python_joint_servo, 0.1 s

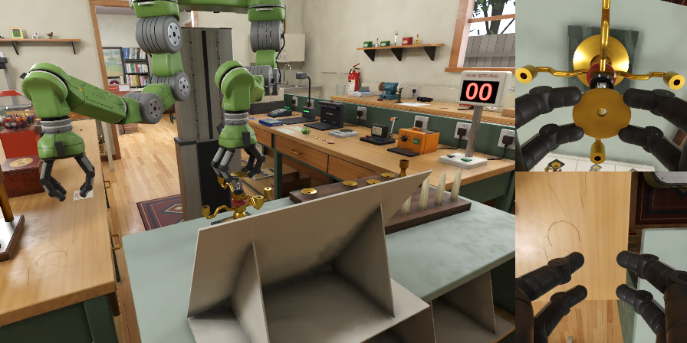R joints 47 -12 72 54 117 151 -20, 372 -509 1030, 0 0 -100, 0 100 0, 29, tips 18 -23 147, 18 22 147, -18 22 147, -18 -22 147. L joints -37 12 71 17 44 -125 0, 491 -114 1025, 0 1 -100, -16 99 1, 33, tips 18 25 130, 18 -24 130, -18 -23 130, -18 24 129. Torso joints 817. Base. Camera 1216 -419 1321, -84 42 -33, 45 89 -2
right.servo_j([0.818, -0.201, 1.253, 0.938, 2.046, 2.637, -0.342])
right.gripper.move(0.029)
right.move_thumb(0.018, -0.023, 0.147)
right.move_index(0.018, 0.022, 0.147)
right.move_middle(-0.018, 0.022, 0.147)
right.move_ring(-0.018, -0.022, 0.147)
left.servo_j([-0.649, 0.212, 1.240, 0.296, 0.762, -2.180, 0.005])
left.gripper.move(0.033)
left.move_thumb(0.018, 0.025, 0.130)
left.move_index(0.018, -0.024, 0.130)
left.move_middle(-0.018, -0.023, 0.130)
left.move_ring(-0.018, 0.024, 0.129)
torso.move(0.817)
base.move(0.000, 0.000, 0.000)

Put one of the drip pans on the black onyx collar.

right.servo_j([0.817, -0.201, 1.252, 0.938, 2.046, 2.636, -0.341])
right.gripper.move(0.030)
right.move_thumb(0.018, -0.023, 0.146)
right.move_index(0.018, 0.023, 0.147)
right.move_middle(-0.018, 0.023, 0.147)
right.move_ring(-0.018, -0.023, 0.147)
left.servo_j([-0.661, 0.182, 1.248, 0.309, 0.755, -2.166, 0.007])
left.gripper.move(0.018)
left.move_thumb(0.018, 0.019, 0.128)
left.move_index(0.017, -0.013, 0.125)
left.move_middle(-0.019, -0.013, 0.126)
left.move_ring(-0.019, 0.013, 0.125)
